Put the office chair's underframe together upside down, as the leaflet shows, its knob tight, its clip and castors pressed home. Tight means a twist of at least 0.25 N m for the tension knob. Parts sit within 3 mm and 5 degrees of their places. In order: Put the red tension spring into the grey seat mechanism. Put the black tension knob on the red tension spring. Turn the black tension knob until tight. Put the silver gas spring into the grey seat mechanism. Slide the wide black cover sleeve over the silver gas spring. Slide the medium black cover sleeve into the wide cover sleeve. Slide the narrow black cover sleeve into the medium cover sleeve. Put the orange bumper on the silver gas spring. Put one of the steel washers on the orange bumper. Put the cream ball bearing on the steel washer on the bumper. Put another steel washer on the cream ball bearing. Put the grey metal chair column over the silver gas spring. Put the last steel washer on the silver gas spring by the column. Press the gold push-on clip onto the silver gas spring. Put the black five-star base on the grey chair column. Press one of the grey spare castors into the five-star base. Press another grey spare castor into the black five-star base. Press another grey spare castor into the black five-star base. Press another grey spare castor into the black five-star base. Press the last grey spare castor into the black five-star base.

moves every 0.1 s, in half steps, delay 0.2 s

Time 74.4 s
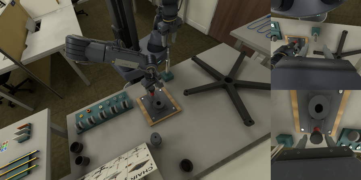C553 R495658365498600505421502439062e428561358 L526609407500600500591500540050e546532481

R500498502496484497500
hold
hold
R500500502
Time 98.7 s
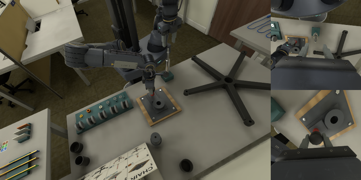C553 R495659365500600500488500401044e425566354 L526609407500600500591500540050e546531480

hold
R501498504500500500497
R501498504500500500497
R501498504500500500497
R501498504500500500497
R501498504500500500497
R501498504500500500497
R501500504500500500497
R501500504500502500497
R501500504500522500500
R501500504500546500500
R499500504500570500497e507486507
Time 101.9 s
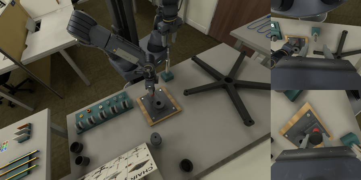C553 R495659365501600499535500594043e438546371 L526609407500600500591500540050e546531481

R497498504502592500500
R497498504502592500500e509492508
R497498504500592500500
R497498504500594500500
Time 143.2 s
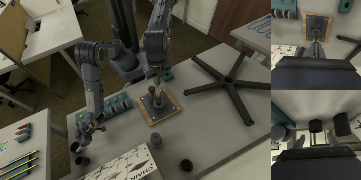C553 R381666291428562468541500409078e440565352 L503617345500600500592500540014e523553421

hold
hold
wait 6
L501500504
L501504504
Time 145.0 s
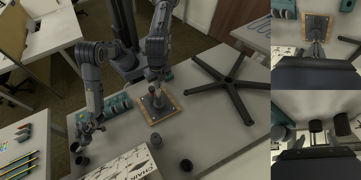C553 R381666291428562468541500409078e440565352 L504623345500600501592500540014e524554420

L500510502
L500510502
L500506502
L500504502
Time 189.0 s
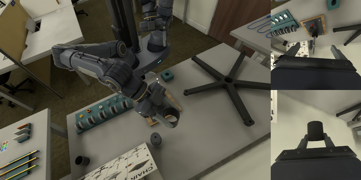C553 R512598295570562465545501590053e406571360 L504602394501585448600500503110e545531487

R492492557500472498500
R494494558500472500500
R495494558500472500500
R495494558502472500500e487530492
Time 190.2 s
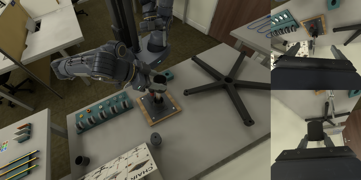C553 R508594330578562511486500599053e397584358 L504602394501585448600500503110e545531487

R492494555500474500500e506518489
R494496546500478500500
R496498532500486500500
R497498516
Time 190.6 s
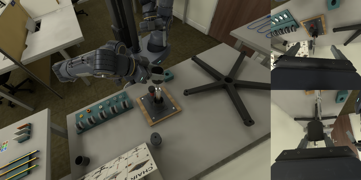C553 R506593343573562529464500593053e398588356 L504602394501585448600500503110e545532487

R499498506500498500500
hold
hold
hold
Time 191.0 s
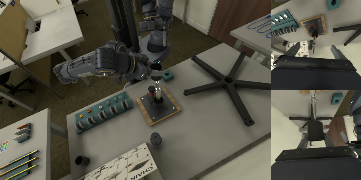C553 R506593346572562532460499592053e398588356 L504602394501585448600500503110e545532487

R501498504
hold
R501498504
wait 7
R499512504
R500528502
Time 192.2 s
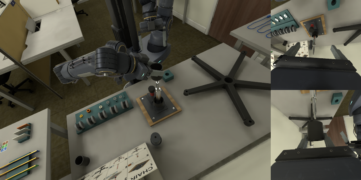C553 R506593346572561532460499592053e398588356 L504602394501585448600500503110e545532487

R500544502
R502552502
R502556502
R501560504
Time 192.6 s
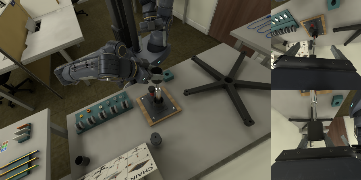C553 R506602346572561532460499592053e396592356 L504602394501585448600500503110e545532487

R501560504
R501558504e492534497
R499558504
R497558504
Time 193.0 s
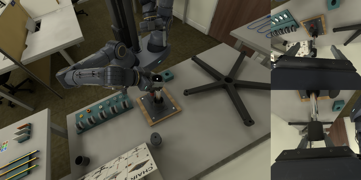C553 R506615346572561532460499592053e394599355 L504602394501585448600500503110e545531487

R497558504
R500556502
R500558502e496536499
R497560504 Le497504504
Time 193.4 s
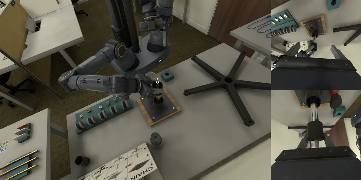C553 R506628346572561532460499592053e392606355 L504602394501585448600500503110e545531487

R499560504
R499556504
R500542502
R498526502
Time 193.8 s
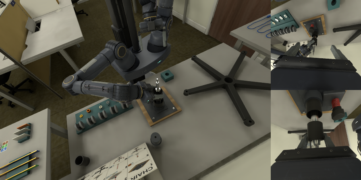C553 R506640346572561532460499592053e391613356 L503602394501585448600500503110e544532488

R500512502
hold
hold
hold
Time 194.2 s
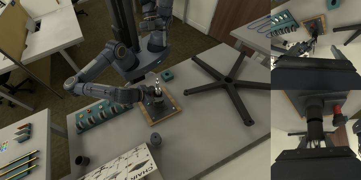C553 R506645346572561532460499592053e391616356 L504602394501585448600500503110e544531488

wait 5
R500500502498500502500
R502502502497500504500
R503504505497500506500
R503504505497500506500
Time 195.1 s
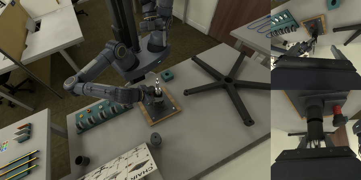C553 R506646346571563531460500592053e391615356 L504602394501585448600500503110e544531488

R503504505495500505500
R503504505495500507500
R503504505
R502502502497500504500
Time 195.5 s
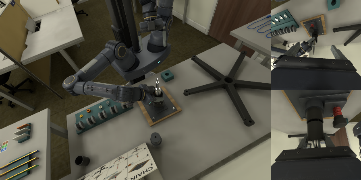C553 R506647347568567529460501592053e392612355 L504602394501585448600500503110e544531488

hold
hold
hold
hold
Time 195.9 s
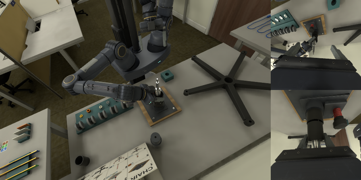C553 R507647347567568529460501592053e393611354 L504602394501585448600500503110e544531488

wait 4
R501500504
R501502504502500500500
R501502504
hold
R501500504
R502502502
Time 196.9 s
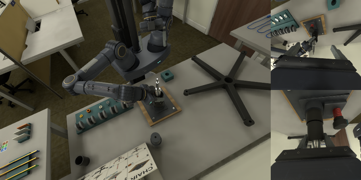C553 R507648347567568529460500592053e393611354 L504602394501585448600500503110e544531488

R500502502500500498500
R500502502501500494500
R498502502501500492500
R498500502503500494500
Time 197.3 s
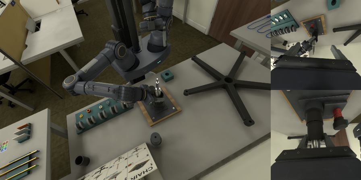C553 R507649347569566530460500592053e393613355 L504602394501585448600500503110e544531488

R498500502503500494500
R498502502501500494500
hold
hold
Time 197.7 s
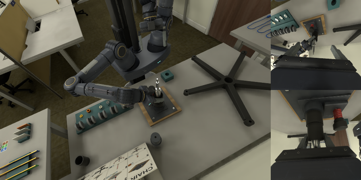C553 R506650347571563531460500592053e391617356 L504602394501585448600500503110e544531488

hold
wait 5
R500502502
R500506502
R502508500
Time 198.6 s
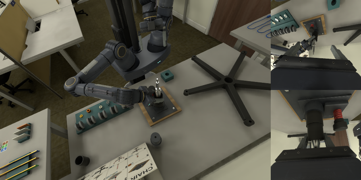C553 R506650347572563531460501592053e391617356 L504602394501585448600500503110e544531488

R502510500
R500512502
R500512502
R499510504
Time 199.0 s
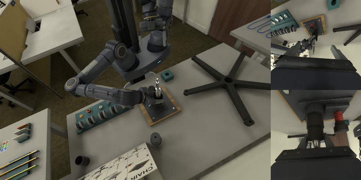C553 R506652347572562531460501592053e391618356 L504602394501585448600500503110e544531488

R501510504
R502508502
R502504502
hold
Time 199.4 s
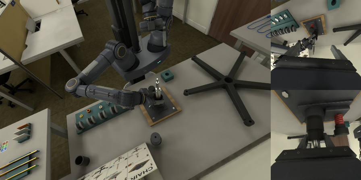C553 R506655347572562531460501592053e391620356 L504602394501585448600500503110e544531488

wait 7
R502498502500500500515
hold
hold
hold
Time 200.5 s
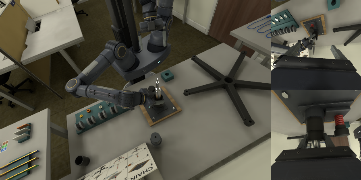C553 R507655347572562531460501592055e391620356 L504602394501585448600500503110e544531488

hold
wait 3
R492494499
R477484492
R457474480500502500500e474496522
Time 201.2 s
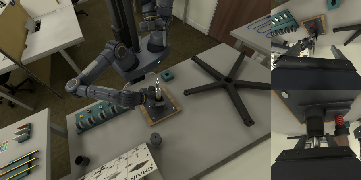C553 R506655347572562531460500592068e391620356 L504602394501585448600500503110e544531488

R439466468500508500500
R433466463500516500500
R437474458500526500500
R445484457500532500500e459488547
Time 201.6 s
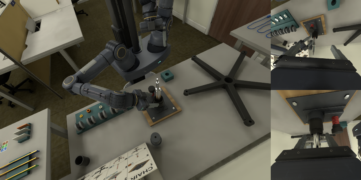C553 R494649340574562526466500594068e383617363 L504602394501585448600500503110e545532488

R447486456500534500500 Le500492498
R447486454500534500503
R447486454500534500500
R447486456500534500500
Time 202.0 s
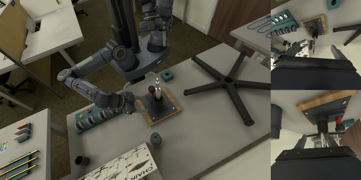C553 R482645330578562508490500600068e375613374 L503602394501585448600500503110e545531488

R447484456500534500497e476486540
R447486456500534500500
R448490460500534500500
R454494465500532500496
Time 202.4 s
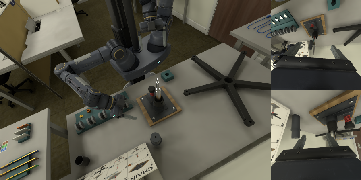C553 R470643320577562488516500599071e370609383 L504602394501585448600500503110e545532488

R457498466498534500500
R461500467498534500500
R461498468500534500500
R457500468500534500500
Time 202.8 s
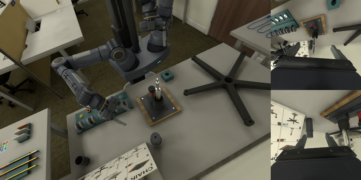C553 R460642312572562469540500592067e367603390 L503602394501585448600500503110e545532488

R457502470500534500500
R457500470498534500503
R457500470500534500500e508448514
R459500470500534502500
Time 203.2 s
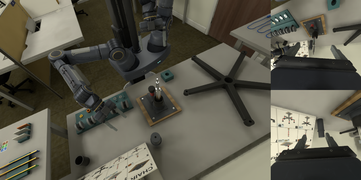C553 R451643305562562452562500579067e367593394 L503602394501585448600500503110e545532488

R459500468500534502497
R459500470500534500500
R457500470500534500500
R456502472500534500508
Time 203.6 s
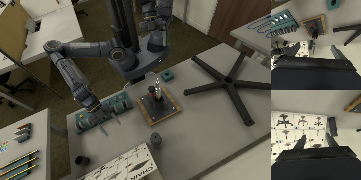C553 R442643298548562438580500561070e372578395 L503602394501585448600500503110e545531487

R458504474500534502500
R458502474500532502500
R456496474500532500500
R450496473500534500497
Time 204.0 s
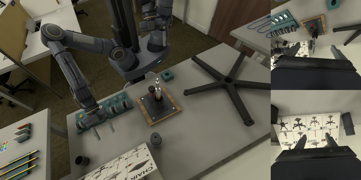C553 R434644293533562429591500542067e386561390 L504602394501585447600500503110e545531488

R450498475500534502500
R450498475500536502500
R451500477500536502508
R451504477500536502500
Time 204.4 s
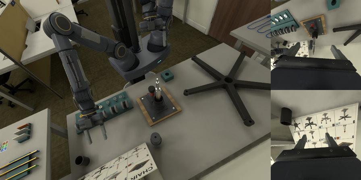C553 R422644286512562423599500515064e408548382 L503602394501585448600500503110e545531487

R451512477500534502500
R451520477500534500500
R453522479500534500500
R453526479502534502500
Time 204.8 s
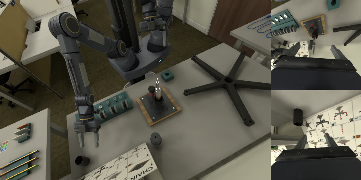C553 R412646280492562422599500490065e419548374 L504602394501585448600500503110e545531487

R453526481502534502500
R451528481500536500497
R450526483500534500508
R454522485500530502500
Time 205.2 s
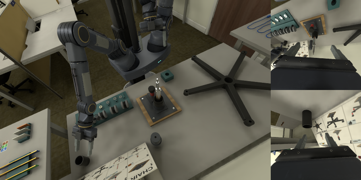C553 R401652275472562427594500465065e430553364 L504602394501585448600500503110e545531487

R467516490500524502500
R479510494498516500500
hold
R495500503500502500500
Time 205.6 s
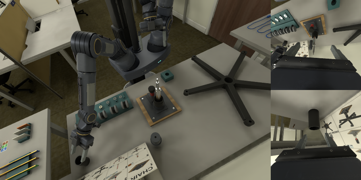C553 R394656272460562432586501449063e440559356 L504602393501585448600500503110e545531487

hold
hold
hold
hold
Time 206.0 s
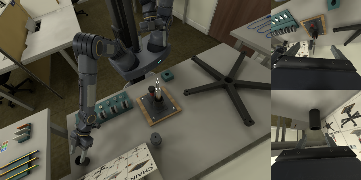C553 R393657272459562433586501448063e440560356 L504602394501585448600500503110e545531488

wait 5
R496506497
R493514493
R492526488
R490530486
R490536486
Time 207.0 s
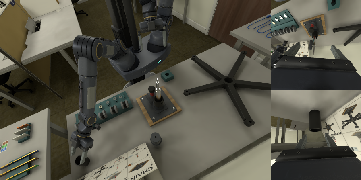C553 R392660270459562433586501448063e439563354 L504602394501585448600500503110e545531487

R490532488498500500500
R495526493
R497516495
R500506498
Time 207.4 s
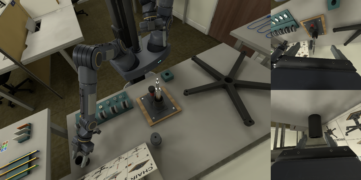C553 R390668268459562433585500448063e436569350 L504602394501585448600500503110e545531488

hold
hold
R500498502
hold
hold
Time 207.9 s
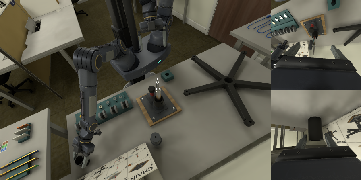C553 R390669267459562433586500448063e436570349 L504602394501585448600500503110e545531488

R500496502500500500497
R500496502500500500496
R500496502500500500508
R502498502
R502498502500500500497
hold
